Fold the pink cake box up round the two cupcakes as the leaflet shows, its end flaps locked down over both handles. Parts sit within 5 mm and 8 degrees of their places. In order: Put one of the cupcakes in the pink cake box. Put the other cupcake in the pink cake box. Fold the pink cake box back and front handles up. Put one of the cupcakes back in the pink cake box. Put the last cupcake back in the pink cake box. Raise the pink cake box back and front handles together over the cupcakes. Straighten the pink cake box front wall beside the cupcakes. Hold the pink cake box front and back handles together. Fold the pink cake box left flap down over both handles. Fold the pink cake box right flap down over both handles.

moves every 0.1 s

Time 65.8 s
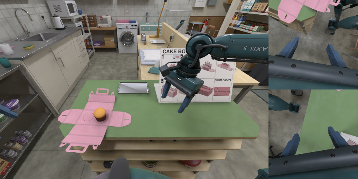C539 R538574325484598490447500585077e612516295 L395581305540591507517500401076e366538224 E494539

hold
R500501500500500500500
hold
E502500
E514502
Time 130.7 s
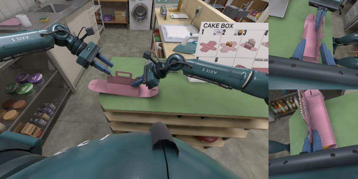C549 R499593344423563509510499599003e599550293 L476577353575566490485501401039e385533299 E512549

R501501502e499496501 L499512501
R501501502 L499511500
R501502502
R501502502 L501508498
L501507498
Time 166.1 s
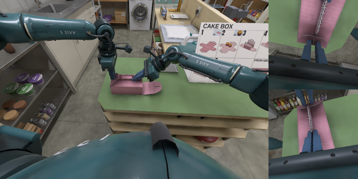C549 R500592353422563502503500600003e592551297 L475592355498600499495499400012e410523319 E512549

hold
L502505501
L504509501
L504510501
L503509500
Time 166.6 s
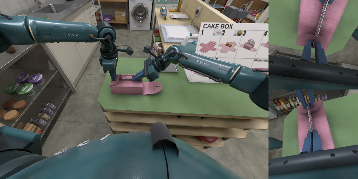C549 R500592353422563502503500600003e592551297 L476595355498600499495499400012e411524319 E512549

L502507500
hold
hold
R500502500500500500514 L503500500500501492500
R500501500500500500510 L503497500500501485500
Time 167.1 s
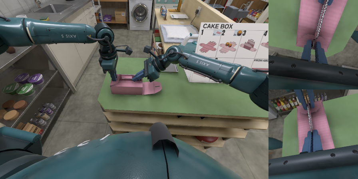C549 R500592353422563502503500600003e592551296 L477595355506600499494499400012e409525319 E512549

R502497500 L502496500499500483500
R506493500500500498500 L501497500499500483500
R515490500500500494500 L501498500499500484500
R525489499500500490500 L500498500499500484500
R536493498499500488500 L500498500500500483500
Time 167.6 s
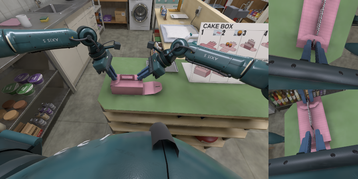C549 R508588352429571502503500600013e596546296 L478593355536593497494499400012e397531311 E512549

R546498498499500488500 L500498500500500483500
R551503498500500489500 L500498500499500484500
R553508498500500490500 L500499500499500485500
R551512498499500490500 L500500500500500490500
R547514498499500490500e515493488 L500501500500500497497
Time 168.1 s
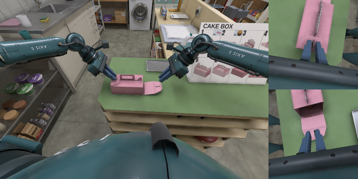C549 R536592351445584502503500600013e607540289 L478592355558582497494500400012e390537304 E512549

R534522499
R518529500500500497500 L501501500500500500497
R507529500 L500501500500500500497
R501522501
R499513500 L500500500500500500497
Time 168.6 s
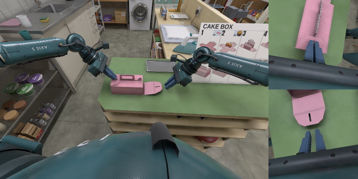C549 R543605351449586502503500600013e609544287 L478593355557582497494500400003e390537304 E512549

hold
hold
L500500500500500500505
R499500500
R495503500
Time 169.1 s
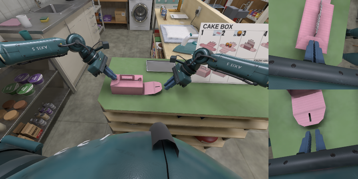C549 R542606351449586502503500600013e608545287 L478593355557582497494500400003e390537305 E512549

R491504500
R490500500499499498500
R490494501500500495500
R492487501500500491500
R494483499499500488500
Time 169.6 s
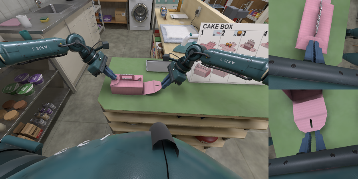C549 R538603351458591501503500600013e605542290 L478593355557582497494500400003e390537304 E512549

R494481500499500485500
R492480500499500483500
R488479500500500481500
R485480501500500482500
R480483501499500484500
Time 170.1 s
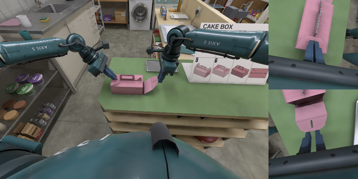C549 R531592351489599500503500600013e592528298 L478593355557582497494500400003e390537305 E512549

R475486501499500487500e460481513
R472490500500500493500
R472493500
R477496501
R482498501
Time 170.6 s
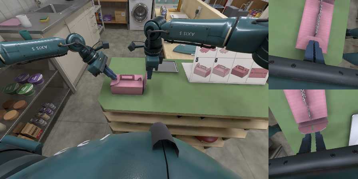C549 R517587351498600500503500600013e575522303 L478593355557582497494500400003e390537304 E512549

R489500500
hold
R500500500
hold
R499500500
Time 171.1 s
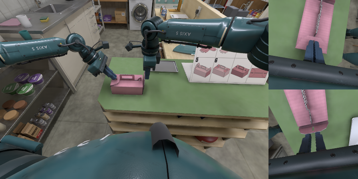C549 R515587351498600500504500600013e573523304 L478593355557582497494500400003e390537304 E512549

R495500501
R490501502
R488502502499500499500
R488504501
R490506501
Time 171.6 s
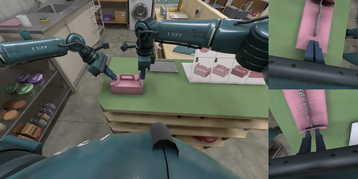C549 R510589352499600499503501600013e568524305 L478593355557582497494500400003e390537304 E512549

R493507501
hold
R499502500
hold
hold
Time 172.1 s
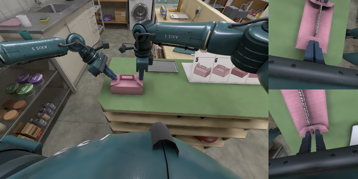C549 R509590352499600499504501600013e566525305 L478593355557582497494500400003e390537304 E512549

hold
R498505500
R496509500 L500501499
R496510500
R497509501
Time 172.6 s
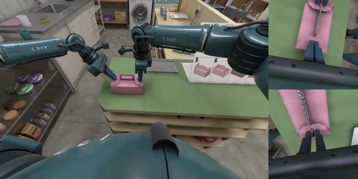C549 R508593352499600499504501600013e565526305 L478593355557582497494501400003e390537305 E512549

R498508501 L501501500499500500500
hold
L501501500
hold
L501501500500500500514
L501501500500500500512
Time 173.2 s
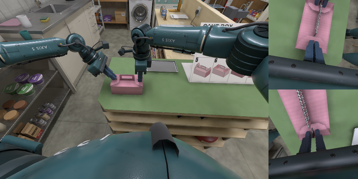C549 R508593353499600499504501600013e564527306 L478593355557582497494500400007e390537305 E512549

R498503500500500501503 L500501500500500500511
R499500500 L499500501
R499496500500500500509 L498498501500500500504
R502489500 L496491501
R505481500500500500509 L491484500500500500508
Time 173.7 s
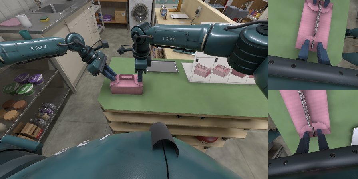C549 R508591352499600499504501600022e565526305 L477591355557582497494500400022e389536304 E512549

R512473500 L484477500
R519467499500500500507 L477471501500500500507
R525468499 L473470502e489490486
R526473499 L472473502500500500503e489491485
R521481499 L477479501
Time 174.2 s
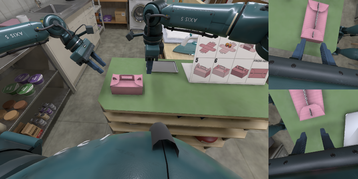C549 R518576352498600499504501600038e574517302 L464577356557582497495501400040e383532297 E512549

R515488499 L484486501
R508494500 L492493501
R502499500500500500505
L500500500
hold
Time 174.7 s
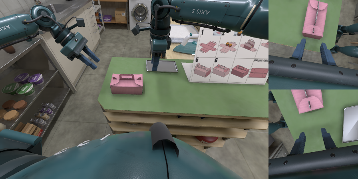C549 R522572352498600499504501600043e578516301 L460573356557582497495500400040e382532295 E512549

hold
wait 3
R500500500500500500503
hold
R500500500500500500496
hold
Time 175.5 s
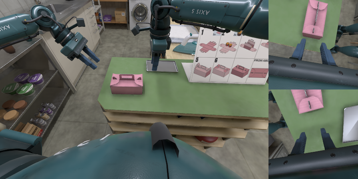C549 R522572352499600499504501600040e577516301 L460573356557582497495500400040e382532295 E512549

hold
hold
hold
hold
hold
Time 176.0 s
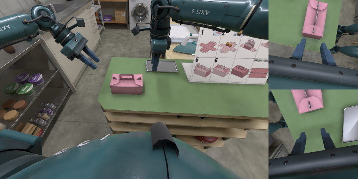C549 R522572352499600499504501600040e577516301 L460573356557582497495500400040e382532295 E512549

done
